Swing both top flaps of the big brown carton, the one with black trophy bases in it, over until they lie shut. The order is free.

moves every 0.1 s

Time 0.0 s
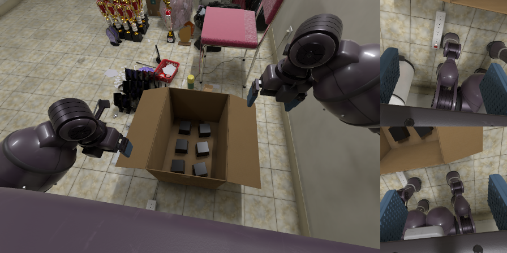C562 R558590315500600499599500485094e623571268 L442614291500600500599500484094e380596236

hold
R502508497501502502500e508496493 L498506500500498498500e495496495
R507521492501504505500e520490482 L494516501500494495500e487489487
R511533486502506507500e524495468 L489525501500491492500e487488476
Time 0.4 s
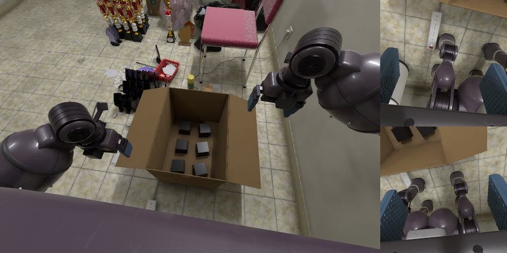C562 R560596313496600501598505481094e627569264 L440619291505600500599495490094e377594234

R513541483503509509500e521505456 L486531502501489490500e494493465
R514546481503510511500 L484535502501487489500
R515546482503510511500 L484536502501487489500
R516546482503509511500 L484535502501487489500
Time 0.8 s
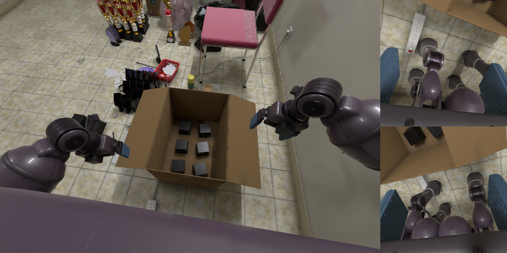C562 R566615305481598507592521468094e635573243 L433634292521598503597479508094e377592219

R516546482503509511500 L484535502501487489500
R515546482503510511500 L484535502501487489500
R515547482503510510500 L484536502501486490500
R515547482503510510500 L483535502501486490500
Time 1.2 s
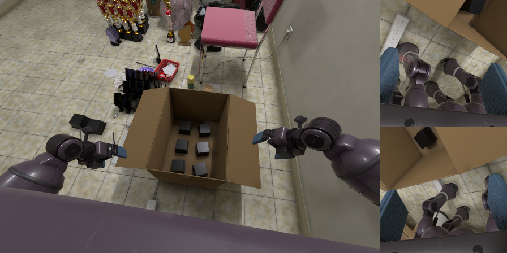C562 R573636297467593515582536456094e637577223 L427649293535593509589463527094e382593208

R515546482503509511500 L484535502501487489500
R515545482503509511500 L483535503501487489500
R516546482503510510500 L484535503501487489500
R516546482503510510500 L484534503501487490500
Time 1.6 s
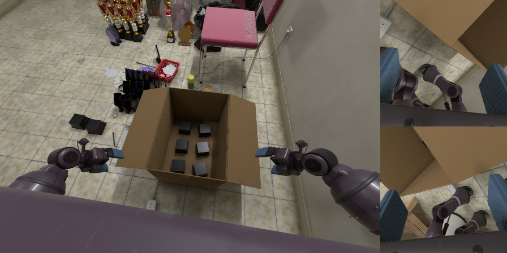C562 R580656288455586524568551447094e634581207 L420665294548586518574449543094e387596204

R515546483503510511500 L483534502501487490500
R516545483503510511500 L483535503501487489500
R516545482503510510500 L483535503501487489500
R516545483503510510500 L483535503500487490500
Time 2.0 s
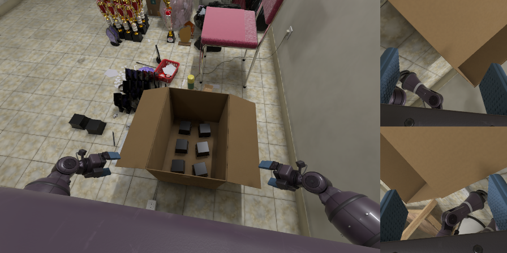C562 R586673281447578534553561441094e627587198 L413678295556578528558439554094e394601206

R516546483503509510500 L483534503500487490500
R517546483503509510500 L483534503501487489500
R517545483503509510500 L482535503501487489500
R513537486503508508500 L485529502500489492500
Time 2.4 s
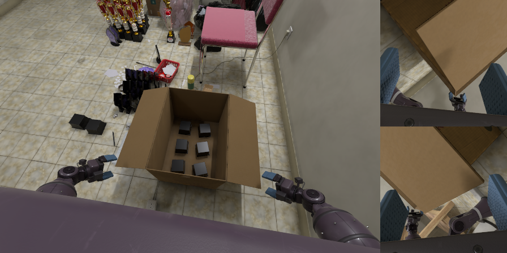C562 R594695273441566546531572438094e611600195 L405695297562566541533430563094e400607215

R508525490502506506500 L491519501500492495500
R504513495501503503500 L495510500500496497500
hold
hold
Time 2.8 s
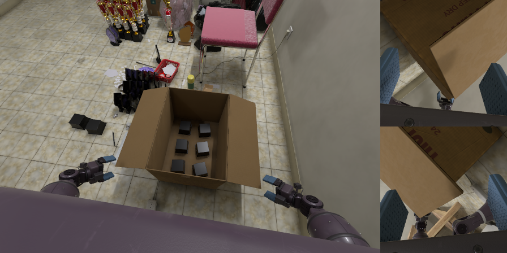C562 R595700271440563550526574438094e604604197 L403699297563564545526429565094e402609221

hold
R499502501 L502502501500500501500
R491510507500500499500 L509510506501501502500
R482518513501500497500 L516518512501501503500
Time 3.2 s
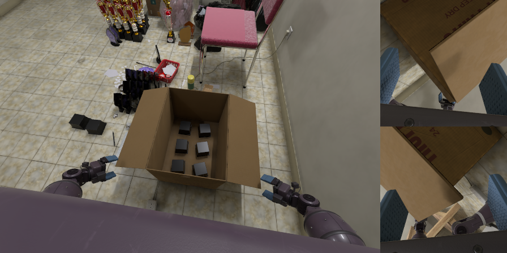C562 R594702272441563550526574438094e603605199 L405701298562564545528429564094e403609222

R478518517501499495500 L519519516501501504500
R479510518500499494500 L517513516502501505500
R488493516500499494500 L513500515502501505500
R496476512500499494500e522487487 L507488513502502505500
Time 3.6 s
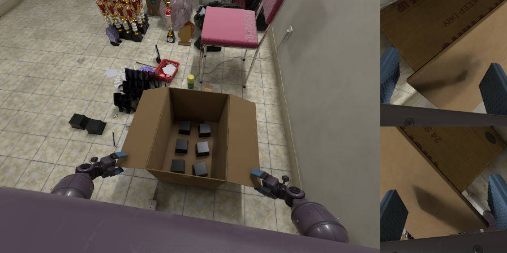C562 R586706279445567549533572439094e599608203 L412705305559567545533429562094e408611228

R503467505501498490500e535478481 L501482508502501504500
R504466501502497488497 L499482505501501503500
R503469499502496488500 L498484503501501503500
R501473499502496488500 L498486502502501503500
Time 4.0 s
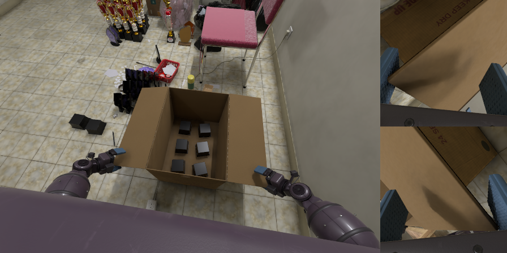C562 R587690280457576548549565442091e615597197 L412697307555570546539430560094e405610222

R499475498502496488494 L498488500503502504500
R496475499502495489500e505491485 L498489500503502505500
R495474500502495489500e490501475 L498489500503502505500
R495472500502494488493e488503475 L499488499503503506500
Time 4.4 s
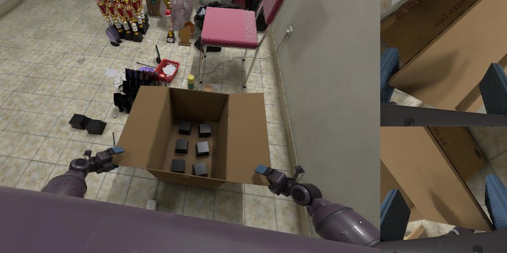C562 R586679280467581548564557448082e619592191 L411692307551572547546430555094e404609217

R492467500503492487500 L499487499503504507500
R487462501504489487491 L499484499504504507497
R481461502503487487500 L500483499504504507500
R476463504501487487495 L501484499504504508496
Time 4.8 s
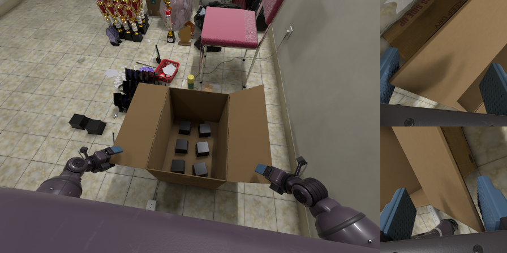C562 R579662281475585547582544463067e617591184 L411685307546574549557434548094e401606211

R470467507498487488500 L502485499504505508506
R465471511496487488495 L502484499503505507500
R462477517493488488500 L503484500503505507500
R461481522491489489497 L504484499504505507497
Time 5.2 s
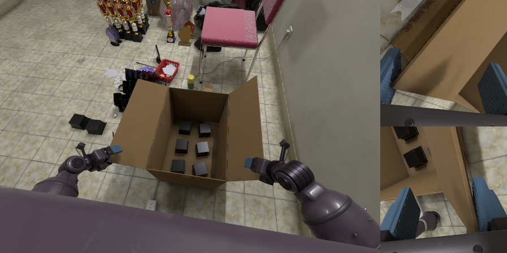C562 R564650287483592536594526477059e614597193 L412678306541577549568438540090e399604206

R460486525490491489500 L504484498504506507500
R460491527490492488500 L505484498503506506494
R461496530490494487500 L505485499502506506500
R463500533489496487500 L506485499502507506490e499497494
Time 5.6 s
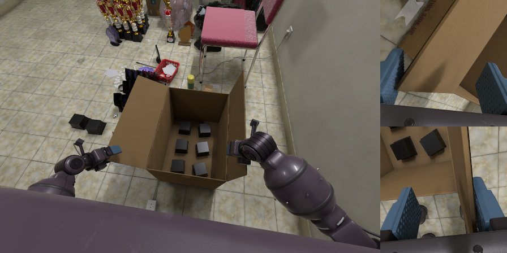C562 R547647299498598520599505485059e604606219 L414671305537579549577444531080e397601202

R465505534489498488500 L507484500503507506500
R467510535491498488500 L507485499503507506496
R470515535492499489500 L508485498502507506500
R472520534492500491504 L509485498501508506497
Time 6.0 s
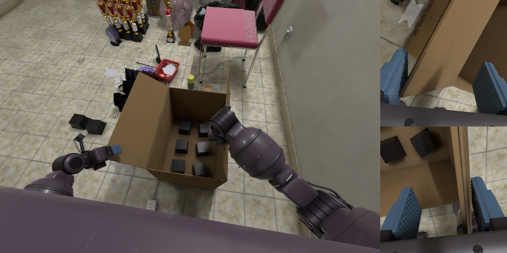C562 R533653314515599506598486487059e586609245 L417664305535580548585451520073e396600200

R472526528494501492500 L510485498501508505500
R472531520495501491500e461493532 L511486499500508505497
R473534513496500491500 L512486499500507506500
R476533509498500493507 L512486499500507506500
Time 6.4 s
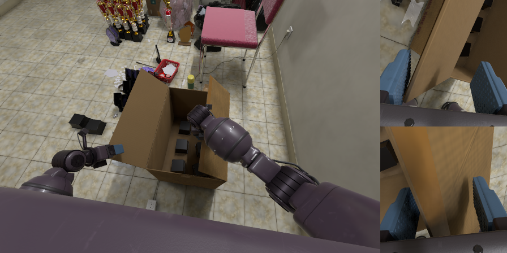C562 R521667323528596498595472488066e567606260 L422658304533583545590458510070e395599200

R479532505499500494500 L513487498499507506500
R481529504499500496506 L514487500498507506496
R483526503499500497500 L516489502498507506500
R483520502500500498512 L518491503497507506500
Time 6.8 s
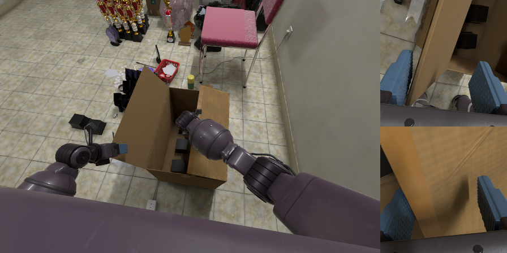C562 R513679324534594497593465489079e552603266 L428653304530587539594467501066e394599202

R481511502500500500500 L519491505497507506497
R483498503501500502510 L520492505496507505495
R492480502503500505500 L521493506496507506500
R502467500506500508500 L523493506495506507500
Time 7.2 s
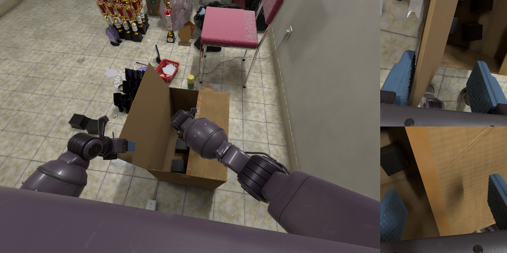C562 R508675325530595500595470488094e548602267 L437650307525592531597476493061e394602209

R514462498507500509500e545513482 L527493508494506508500
R523460497507500510500 L531494510493506509497
R532463496507500510500 L536497513491506511507
R538467494506500509500 L539500516490505513500
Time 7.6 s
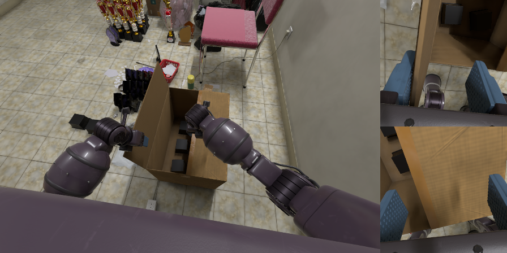C562 R519658324516598511598486485094e568607258 L451648311513597519598490486059e399608225

R542471494506500508500 L541503520490503515500
R545474494506500507500 L542507523490501515500
R547477494505500507500e547496476 L542512526491500514500
R548480494505500507500e546493475 L540518527492499513505
